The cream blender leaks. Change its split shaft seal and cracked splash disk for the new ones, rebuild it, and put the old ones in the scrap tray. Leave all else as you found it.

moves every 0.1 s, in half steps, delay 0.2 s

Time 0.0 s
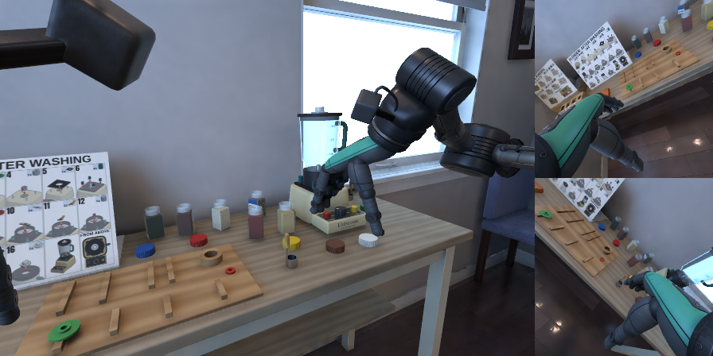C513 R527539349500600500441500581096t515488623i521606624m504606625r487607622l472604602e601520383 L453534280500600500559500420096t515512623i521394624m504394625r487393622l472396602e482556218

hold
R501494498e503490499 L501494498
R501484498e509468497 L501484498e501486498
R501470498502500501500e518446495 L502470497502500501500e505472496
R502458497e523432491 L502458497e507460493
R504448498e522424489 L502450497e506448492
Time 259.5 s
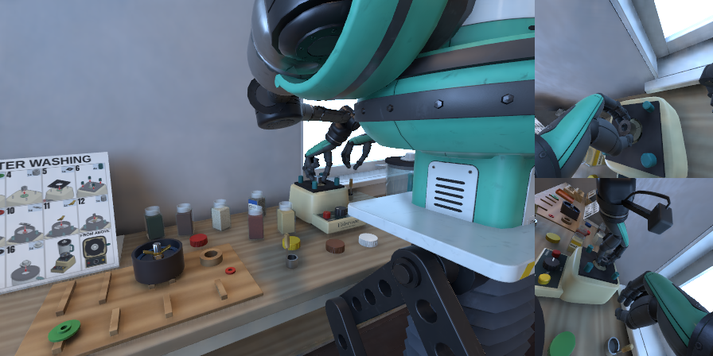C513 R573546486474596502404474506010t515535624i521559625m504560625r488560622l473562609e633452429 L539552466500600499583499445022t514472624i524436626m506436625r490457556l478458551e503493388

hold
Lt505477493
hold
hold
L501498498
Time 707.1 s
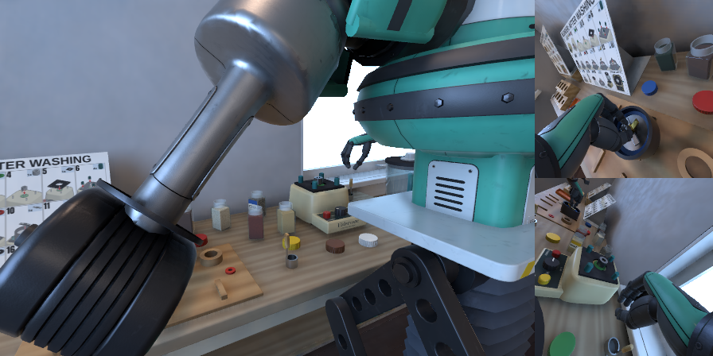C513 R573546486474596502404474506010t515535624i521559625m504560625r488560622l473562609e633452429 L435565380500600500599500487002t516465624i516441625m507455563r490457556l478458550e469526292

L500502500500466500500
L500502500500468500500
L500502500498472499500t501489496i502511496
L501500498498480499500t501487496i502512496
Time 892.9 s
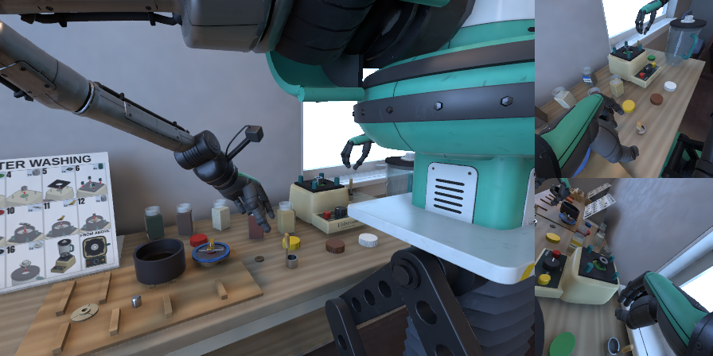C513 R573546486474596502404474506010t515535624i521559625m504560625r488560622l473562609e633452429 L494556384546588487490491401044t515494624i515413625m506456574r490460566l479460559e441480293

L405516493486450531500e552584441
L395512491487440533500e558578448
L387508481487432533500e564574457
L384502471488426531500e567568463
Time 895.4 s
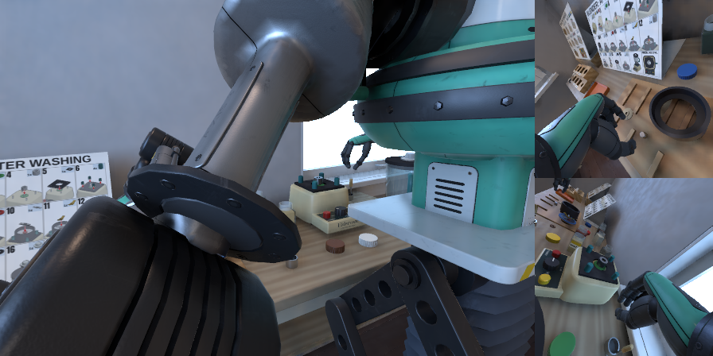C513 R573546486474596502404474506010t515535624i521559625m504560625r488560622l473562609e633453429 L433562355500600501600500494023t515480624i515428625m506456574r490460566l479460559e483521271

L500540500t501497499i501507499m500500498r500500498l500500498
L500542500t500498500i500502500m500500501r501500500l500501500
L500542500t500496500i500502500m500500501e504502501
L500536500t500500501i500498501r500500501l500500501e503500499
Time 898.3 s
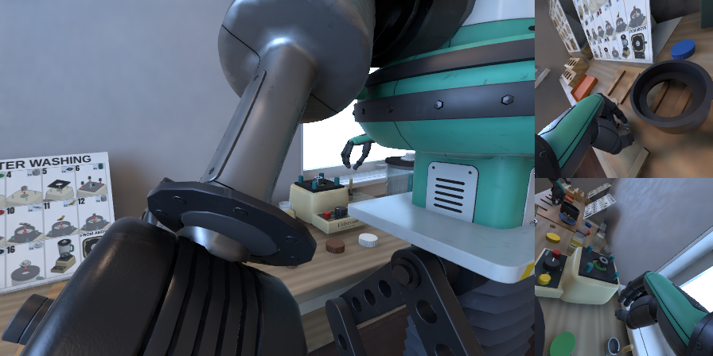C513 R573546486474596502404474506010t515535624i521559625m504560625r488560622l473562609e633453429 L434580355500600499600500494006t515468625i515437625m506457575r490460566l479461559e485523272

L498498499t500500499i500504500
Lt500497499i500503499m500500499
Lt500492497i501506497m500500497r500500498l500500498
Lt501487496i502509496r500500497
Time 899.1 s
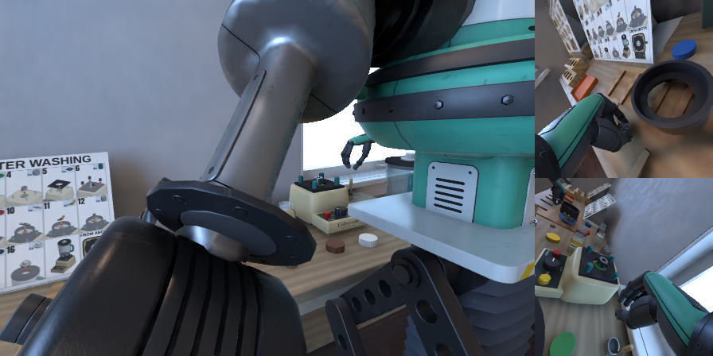C513 R573546486474596502404474506010t515535624i521559625m504560625r488560622l473562609e633453429 L433580355500600499600500494002t515465624i516439625m506456571r490460563l479461556e485523272

hold
Lm500500497r500500497l500500498
L500496500
L500490500m500500497r500499497l500500498
L500484500
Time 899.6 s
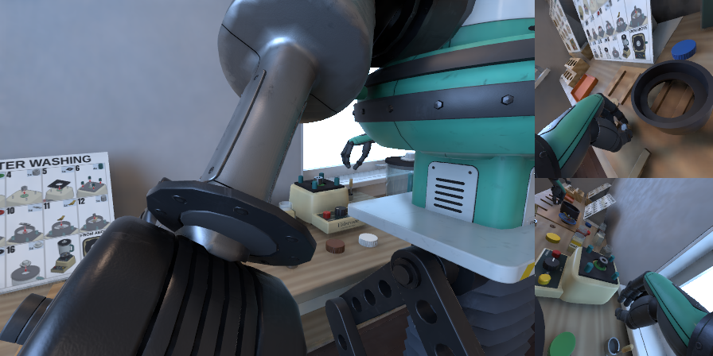C513 R573546486474596502404474506010t515535624i521559625m504560625r488560622l473562609e633453429 L433580355500600499600500494002t515465624i515439625m506456567r490460559l479460553e485523272

L500478500m500499498l500499499
L500474500
L500472500m500499498r499498499l500499499
L502472501
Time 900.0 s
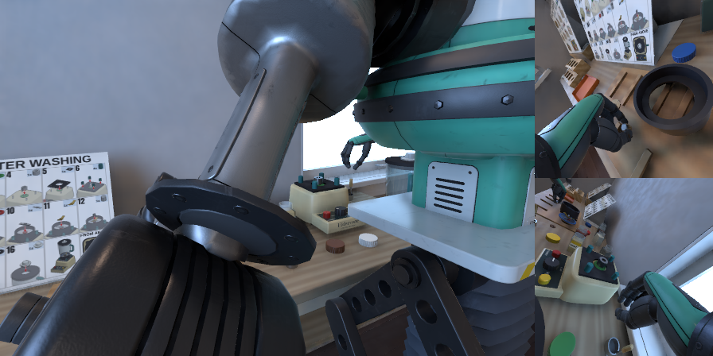C513 R573546486474596502404474506010t515535624i521559625m504560625r488560622l473562609e633453429 L433577355500600500600500494002t515465624i515439625m507456564r490459557l479459552e485523272

L502476501
L500482500
L498490499
hold
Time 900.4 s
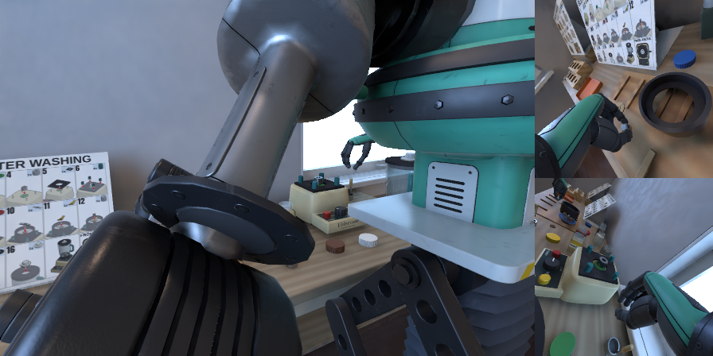C513 R573546486474596502404474506010t515535624i521559625m504560625r488560622l473562609e633453429 L434571355500600500600500494003t515465624i515439625m507455562r490457556l478458551e485522272

hold
hold
L502494501e494496498
L503490502e494496498
L508480506e493498500
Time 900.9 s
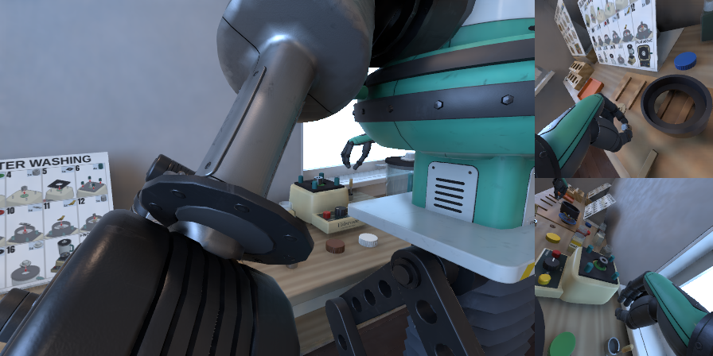C513 R573546486474596502404474506010t515535624i521559625m504560625r488560622l473562609e633453429 L433571355500600499600500494003t515465624i515439625m507455562r490457556l478458551e484522272

L512472511
L517470517
L524474521
L530484528
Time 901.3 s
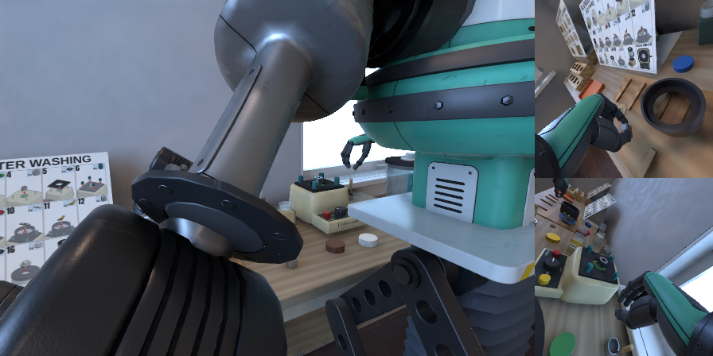C513 R573546486474596502404474506010t515535624i521559625m504560625r488560622l473562609e633453429 L435566357500600500600500494003t515465624i515439625m507455562r490457556l478458551e483522273

L534494531
L536498529
L536498529
L536498529e490512525
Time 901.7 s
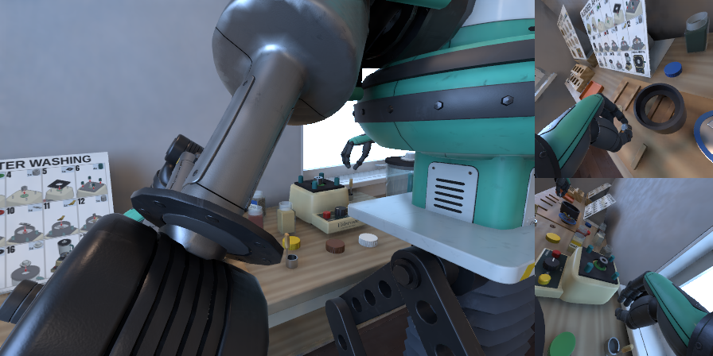C513 R573546486474596502404474506010t515535624i521559625m504560625r488560622l473562609e633453429 L441564363500600499600500494003t515465624i515439625m507455562r490457556l478458551e481525277

L537498531
L534498531
L533498533
L532498534t502491497i502510496
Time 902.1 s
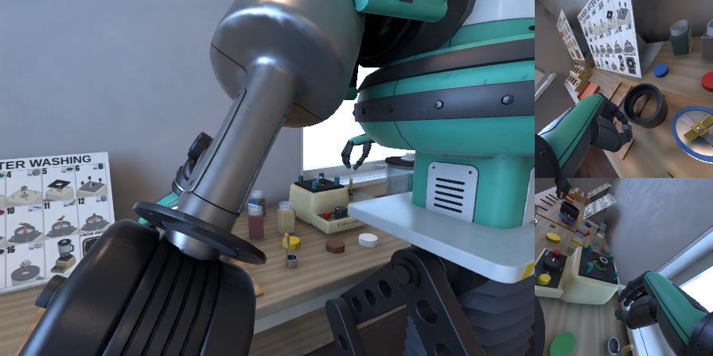C513 R573546486474596502404474506010t515535624i521559625m504560625r488560622l473562609e633453429 L449563369500600499600500494003t515465624i515439625m507455562r490457556l478458551e479528283

L530500538
L526504540
L522506542
L519504542
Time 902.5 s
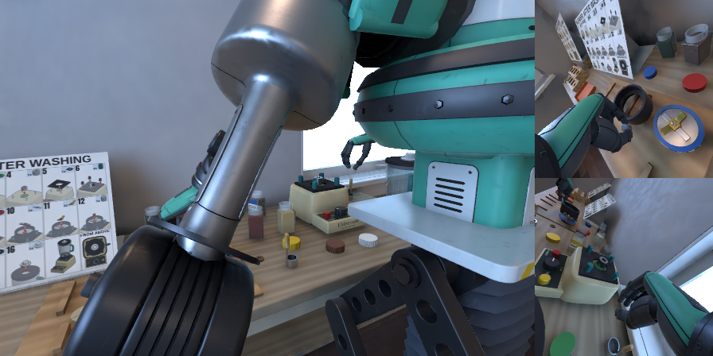C513 R573546486474596502404474506010t515535624i521559625m504560625r488560622l473562609e633453429 L455564377500600499600500494003t516465624i516440624m507455562r490457556l478458551e479533291

L517502543
L514502543e495514545
L512504542
L512508540
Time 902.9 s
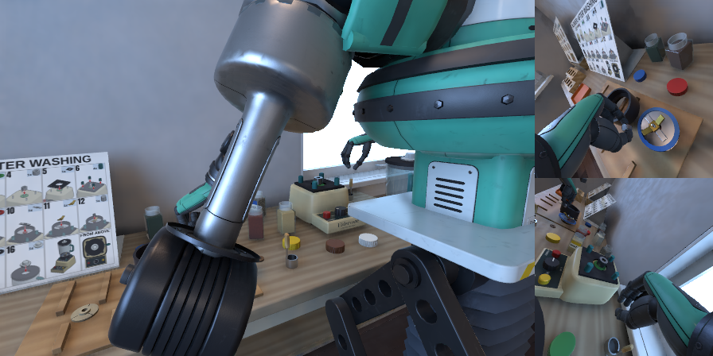C513 R573546486474596502404474506010t515535624i521559625m504560625r488560622l473562609e633453429 L459565386500600499600500494003t516465624i516440624m507455562r490457556l478458551e479536301

L509512533
L506512523
L504508512
L501502506
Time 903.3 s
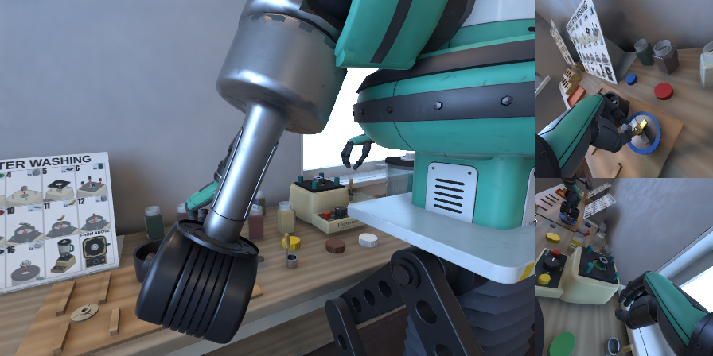C513 R573546486474596502404474506010t515535624i521559625m504560625r488560622l473562609e633453429 L460566392500600499600500494003t516465624i516440624m507455562r490457556l478458551e480538308

hold
hold
hold
L501500498
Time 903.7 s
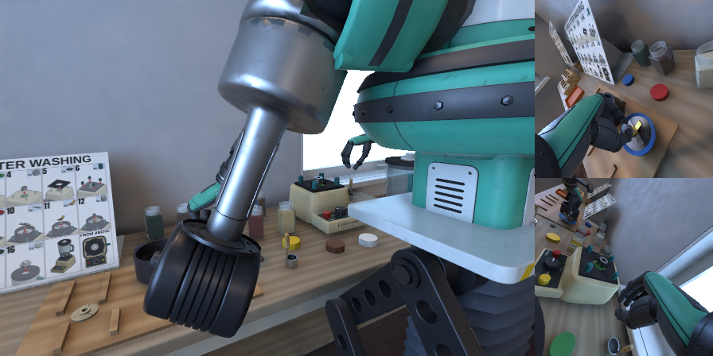C513 R573546486474596502404474506010t515535624i521559625m504560625r488560622l473562609e633453429 L461567393500600499600500494003t516465624i516440624m507455562r490457556l478458551e480538309

L501502498
L501502498
L501504498
hold
L500504500
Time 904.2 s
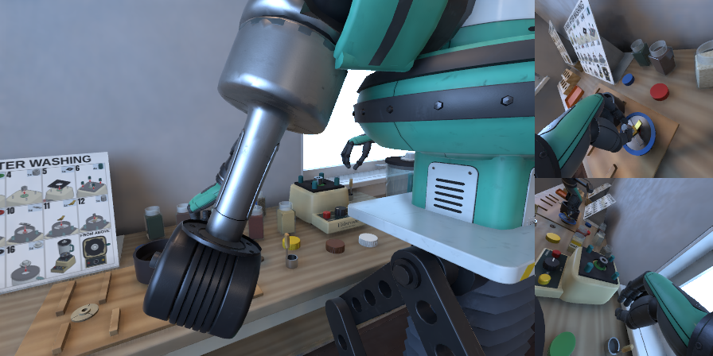C513 R573546486474596502404474506010t515535624i521559625m504560625r488560622l473562609e633453429 L461568393500600499600500494003t516465624i516440624m507455562r490457556l478458551e480538308

hold
L500504500
hold
L498502499
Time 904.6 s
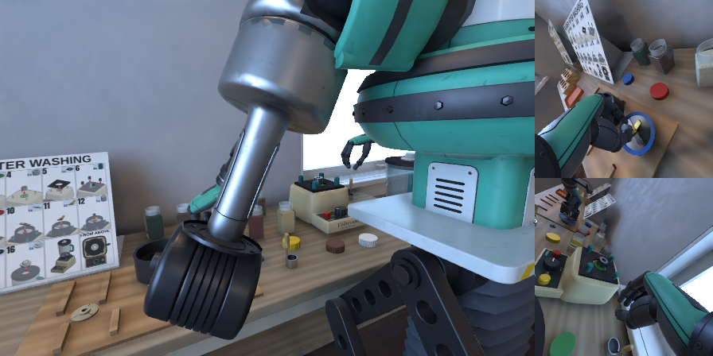C513 R573546486474596502404474506010t515535624i521559625m504560625r488560622l473562609e633453429 L461568393500600499600500494003t516465624i516440624m507455562r490457556l478458551e481538308

L498502499
hold
L500502500
L500502500
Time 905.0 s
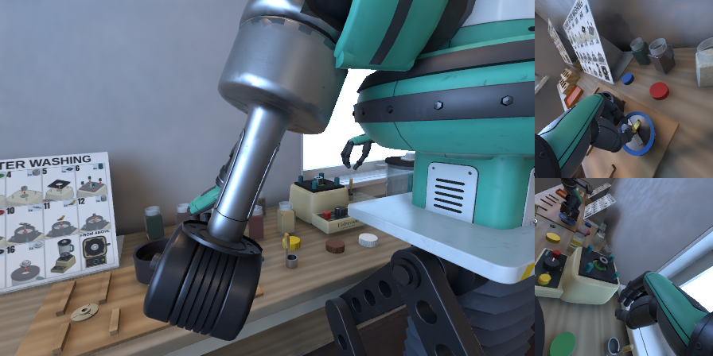C513 R573546486474596502404474506010t515535624i521559625m504560625r488560622l473562609e633453429 L461569393500600499600500494003t516465624i516440624m507455562r490457556l478458551e481538308

L501504498
L501504498
L500498500
hold
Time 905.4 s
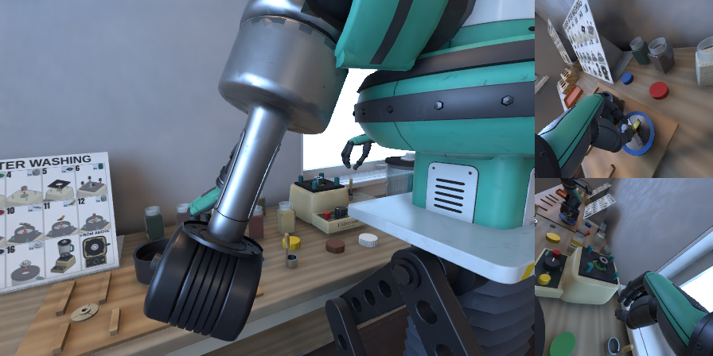C513 R573546486474596502404474506010t515535624i521559625m504560625r488560622l473562609e633453429 L461570393500600499600500494003t516465624i516440624m507455562r490457556l478458551e481538307

hold
hold
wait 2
Lt501488497i501511497
L500500500t501487496
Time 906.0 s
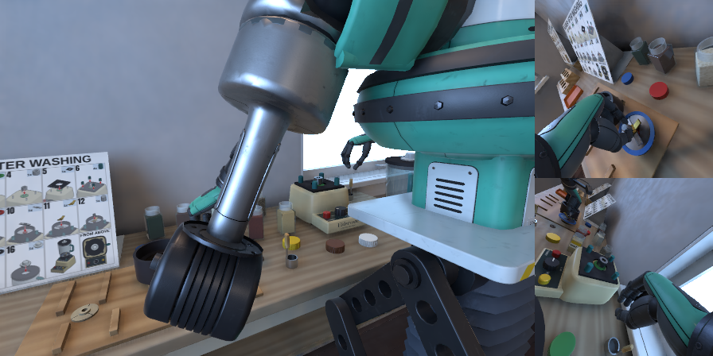C513 R573546486474596502404474506010t515535624i521559625m504560625r488560622l473562609e633453429 L461569393500600499600500494003t516465624i516440624m507455562r490457556l478458551e481538308

L500502500i502512496
hold
L499504497
hold
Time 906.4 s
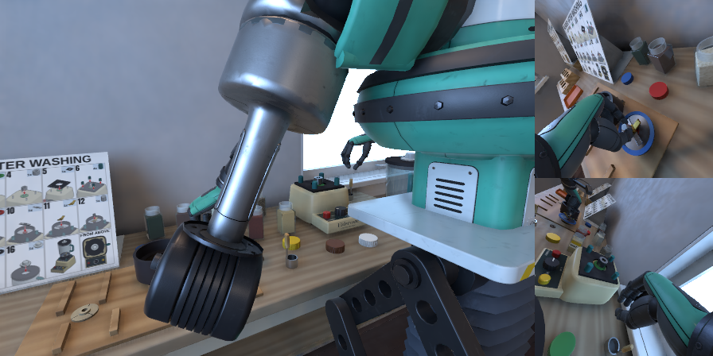C513 R573546486474596502404474506010t515535624i521559625m504560625r488560622l473562609e633453429 L461569393500600499600500494002t516465624i516440625m507455562r490457556l478458551e481538308

L498502499
L500502500
L500502500
L500502500
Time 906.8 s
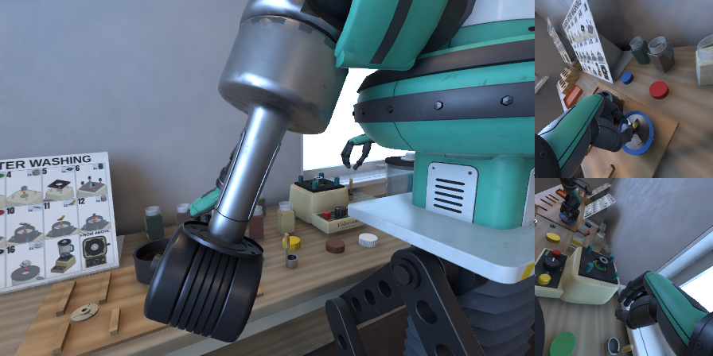C513 R573546486474596502404474506010t515535624i521559625m504560625r488560622l473562609e633453429 L461570393500600499600500494002t516465624i516440625m507455562r490457556l478458551e481538307

L500502500t501488496i501511496
Lt501493498i501507498
Lt501496499i501504499m500500501
Lt501494499i501505499m500500502r500500501l500500501
Lt501493498i501507498m500500501
Lt501490497i501509497
L500502500500504500500t501489496i501511496r500499499l500500499
L500502500500510500500t501488496i501512496
L500502500500522500500i502512496m500500499
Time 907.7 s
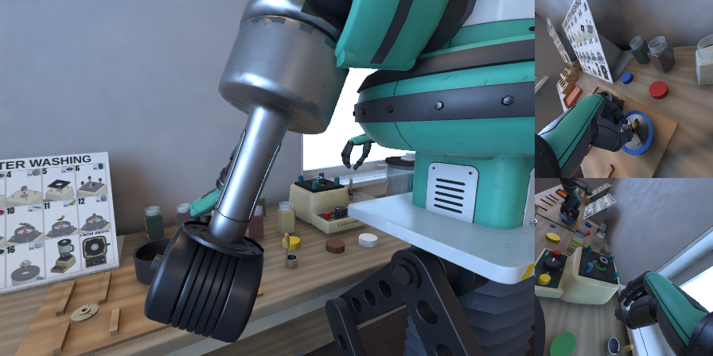C513 R573546486474596502404474506010t515535624i521559625m504560625r488560622l473562609e633453429 L461570393500600500600500494003t516465624i516440625m507455563r490458557l478458552e481538307

L500502500500532500500
L500500500501540498500
L500500500501544498500t501488496
L500502500500546500500
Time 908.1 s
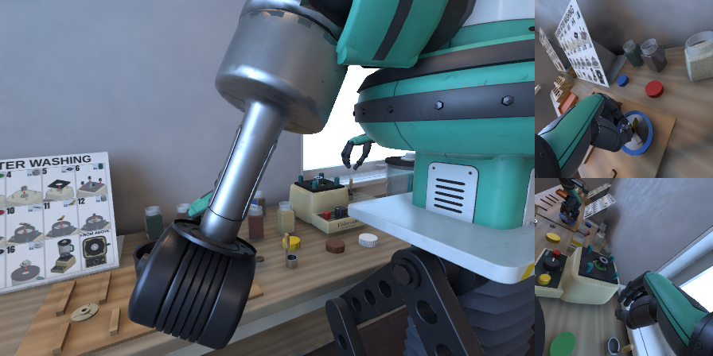C513 R573546486474596502404474506010t515535624i521559625m504560625r488560622l473562609e633453429 L461570393500600499597500477002t516465624i516440624m507455563r490457556l478458551e477535302

L500502500500546500500t501489497i502510497
L500500500501546498500t501488496i502512496
L500500500501546498500
L500502500500546500500
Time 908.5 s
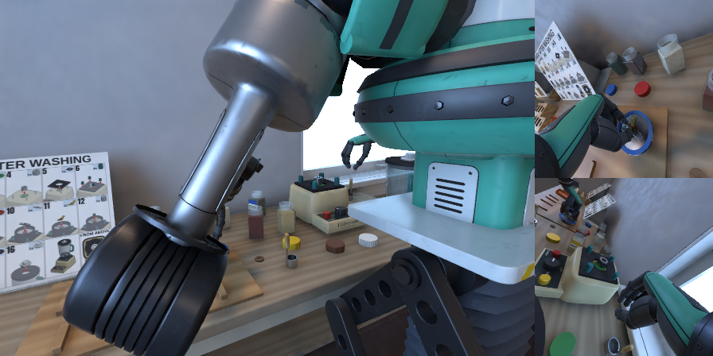C513 R573546486474596502404474506010t515535624i521559625m504560625r488560622l473562609e633453429 L461570393500600499585500448002t516465624i516440625m507455562r490457556l478458551e471529294

L499502502500546500500t501489497i502510497
L497500501501546498500t501488496i502512496
L498502499501546498500
L498502499500544500500
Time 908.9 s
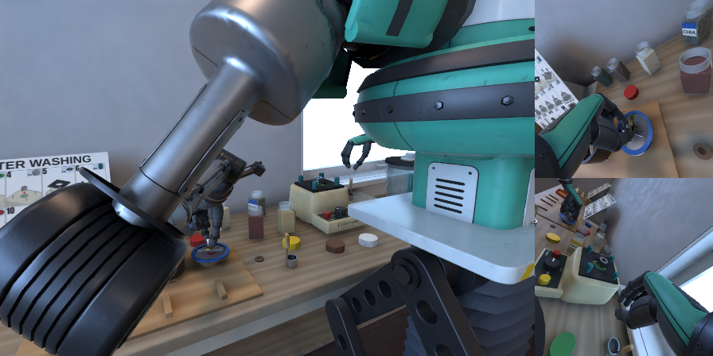C513 R573546486474596502404474506010t515535624i521559625m504560625r488560622l473562609e633453429 L461570393500600499564500423002t516465624i516440625m507455562r490457556l478458551e464520288

L500502500500544500500
L500502500501544498500
L500500500499546497500
L500500500498546499500
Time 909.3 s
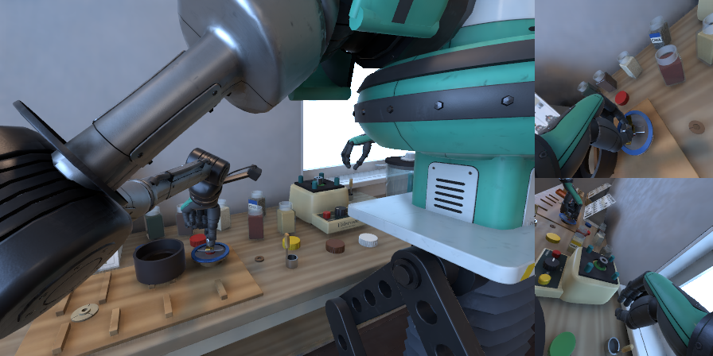C513 R573546486474596502404474506010t515535624i521559625m504560625r488560622l473562609e633453429 L461571392500600499537500407002t516465624i516440624m507455562r490457556l478458551e456510286

L499502502500546500500t500488496i502511496
L500502500501544498500
L498502499501544498500t500487496i502511496
L498502499500544500500
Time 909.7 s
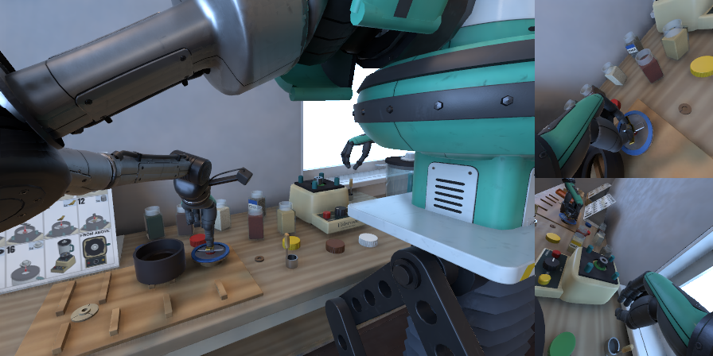C513 R573546486474596502404474506010t515535624i521559625m504560625r488560622l473562609e633453429 L461571392500600499506499400003t516465624i516441624m507455562r490457556l478458551e447497289

L497500501500546500500
L497500501498546499500
L497502501498544499500
L500502500501544498500
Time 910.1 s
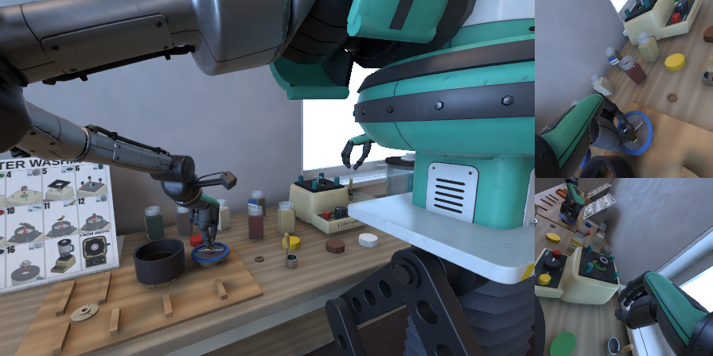C513 R573546486474596502404474506010t515535624i521559625m504560625r488560622l473562609e633453429 L460571392500600499474499403002t516465624i516440624m507455562r490457556l478458551e443489293

L500502500501546498500
L500502500498546499500
L502502501498546499500
L502502501500546500500
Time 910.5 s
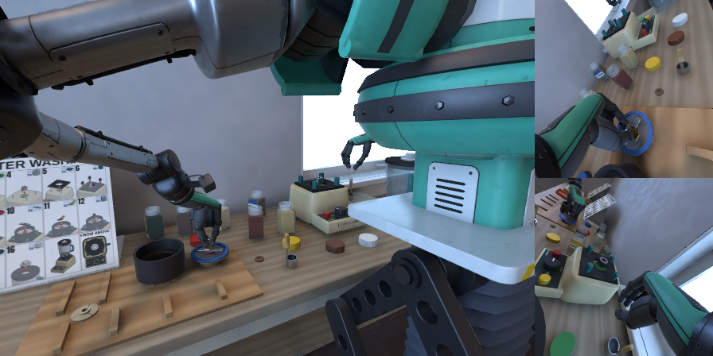C513 R573546486474596502404474506010t515535624i521559625m504560625r488560622l473562609e633453429 L460571392500600500446500416002t517465624i516440624m507455562r490457556l478458551e444495296

L502502501500546500500
L500502500498546499500
L502502501498548499500
L501502503498548499500
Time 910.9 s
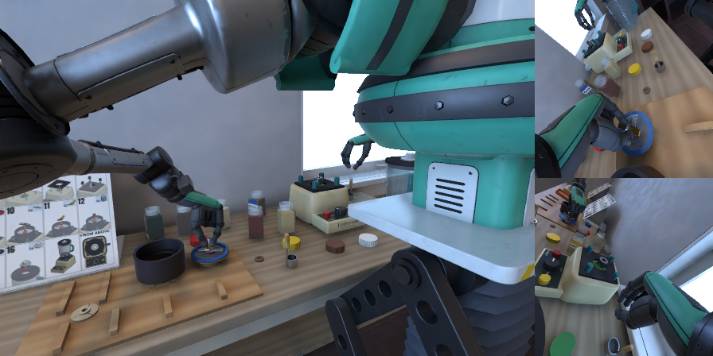C513 R573546486474596502404474506010t515535624i521559625m504560625r488560622l473562609e633453429 L460571392500600500423499437002t517465624i516440624m507455562r490457556l478458551e445502300

L502502501500546500500
L502502501500546500500
L502502501499546502500t498487496
L502500501497546501500
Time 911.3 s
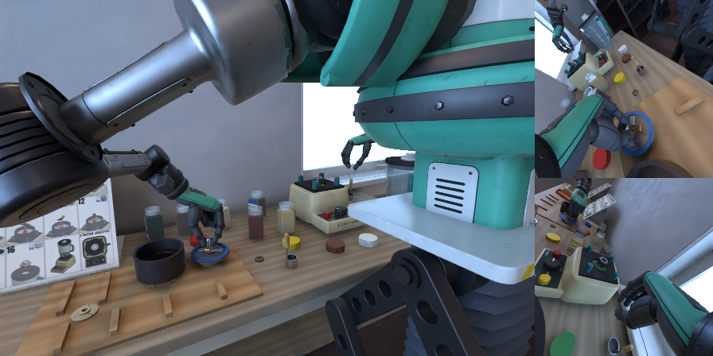C513 R573546486474596502404474506010t515535624i521559625m504560625r488560622l473562609e633453429 L460571392500600500407500464002t517465624i516440624m507455562r490457556l478458551e446507307

L502502501497544501500
L502502501498536499500
L502502501500524500500
L502502501499514502500
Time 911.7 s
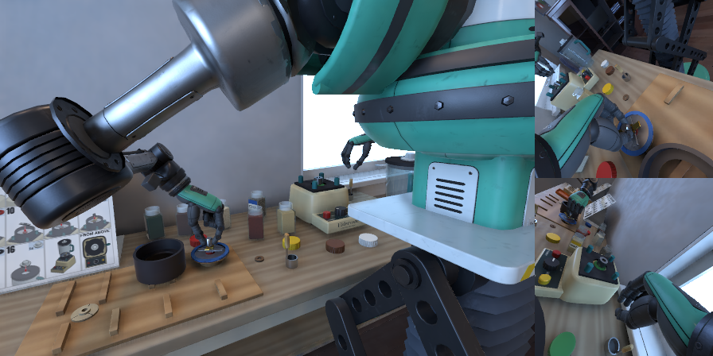C513 R573546486474596502404474506010t515535624i521559625m504560625r488560622l473562609e633453429 L459571392500600500400500494002t516465624i516440624m507455562r490457556l478458551e447510315

hold
hold
L500500500500500500500t499489496i501510497
Lt500495499i501505499
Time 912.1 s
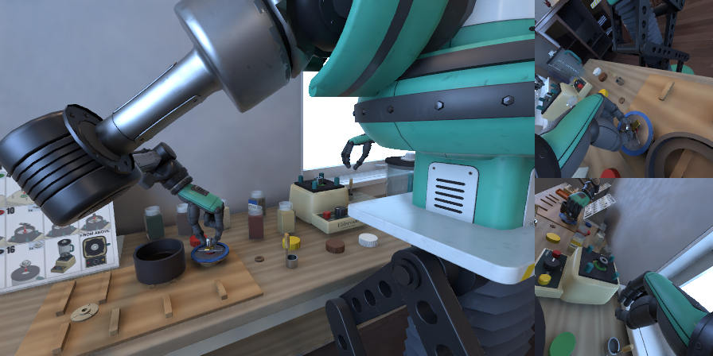C513 R573546486474596502404474506010t515535624i521559625m504560625r488560622l473562609e633453429 L459571392500600500400500503002t516465624i516440624m507455562r490457556l478458551e447510317

Lt500501500i501500500
Li500499500
Lt500502500i500499500
Lt500502500i500498500
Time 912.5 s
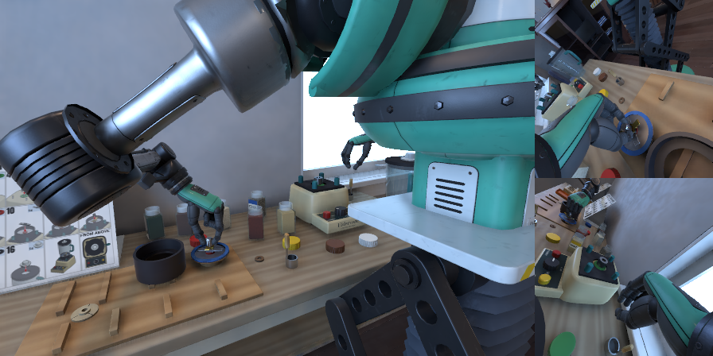C513 R573546486474596502404474506010t515535624i521559625m504560625r488560622l473562609e633453429 L459571392500600500400500503005t516467624i516439625m507455562r490457556l478458551e447510316

Lt500504500i500496500
Lt499508500i499493500m500501505r500502503l501501504
Lm500501506r500501503l500501503
Li499497501m500500507r500502506l501502505
Lm500500506r500501504l500500503
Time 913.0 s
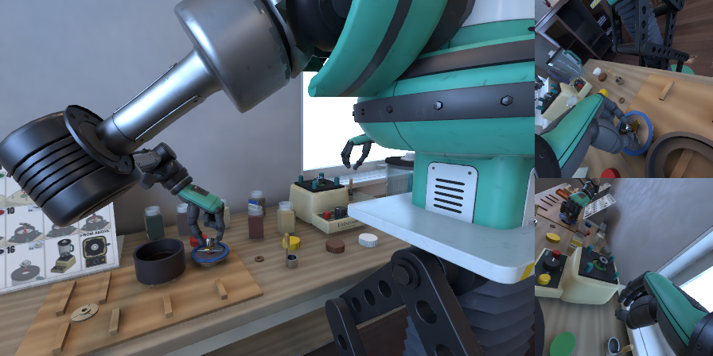C513 R573546486474596502404474506010t515535624i521559625m504560625r488560622l473562609e633453429 L459571392500600500400500503014t515473624i516433625m507456565r490458558l478459553e447511317

L500498500500494500500m500500505l500499503
L502498501500488500500r500500502l500500502
L500496500500476500500r500500502
L500496500500462500500m499500501r500500502
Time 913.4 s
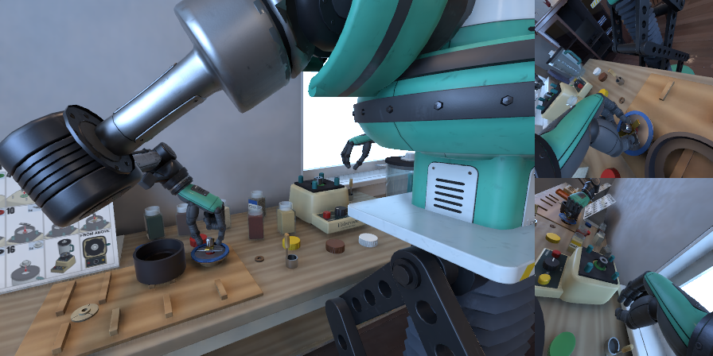C513 R573546486474596502404474506010t515535624i521559625m504560625r488560622l473562609e633453429 L459571392500600500400500500017t515476624i515431626m507456573r490459562l478459557e447510316

L499496497500452500500r500500502l501500501
L501498498500448500500m500500501
L500498500500446500500
L500498500500446500500l500501501
